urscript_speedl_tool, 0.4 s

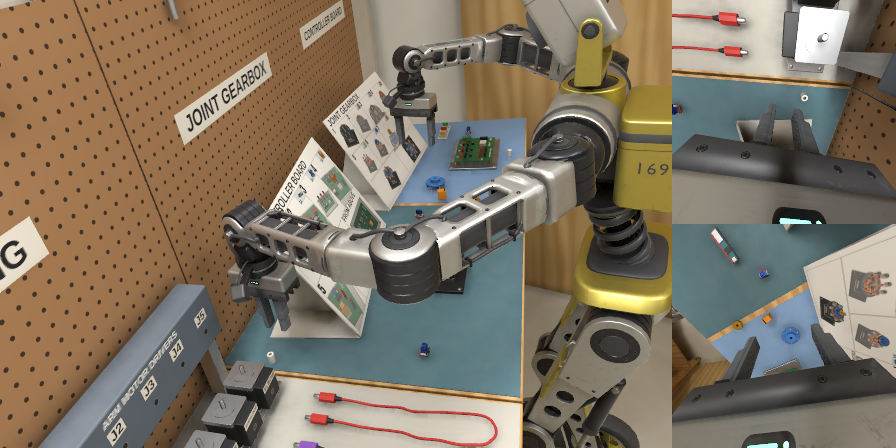R 116 546 1300, 0 100 0, -84 0 54, 73. L -217 611 735, 1 100 0, -90 0 44, 24. Base. Camera 728, -9 50 86, 98 18 0

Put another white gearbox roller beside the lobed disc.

speedl(in_tool([0.000, 0.000, 0.000, 0.00, 0.00, 0.00]), a=5) # right
rq_move(86) # right
speedl(in_tool([-0.017, 0.114, 0.115, -0.01, -0.02, -0.44]), a=5) # left
rq_move(201) # left
set_base([0.000, 0.000, 0.000])
